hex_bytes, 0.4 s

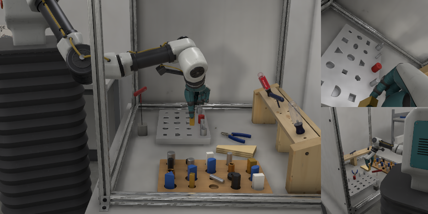R 104 419 1183, 1 100 3, 22 -3 97, 3, tips 15 34 124, 16 60 125, 7 45 63, -10 42 56, -22 42 51. Base. Camera 1315, 0 32 95, 100 1 0

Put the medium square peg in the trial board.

86F9598D47FA80C5FBFFF800800800800800800800800800800800800800800800800800800
